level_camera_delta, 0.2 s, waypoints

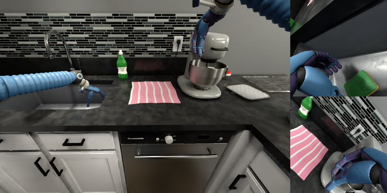R 222 103 534, 0 100 0, -1 0 100, 23, tips 15 23 144, 23 61 142, 6 61 142, -10 62 137. L -368 516 757, -9 99 -6, -79 -11 -61, 91, tips 15 12 144, 23 -94 142, 6 -94 142, -10 -95 137. Camera 1314, 0 52 86, 100 0 0

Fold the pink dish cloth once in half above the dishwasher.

R500501500500500500501t500499500i500500500m500499500r500500500 L499445500502494497501t500500500i500500500m500499499r500499500
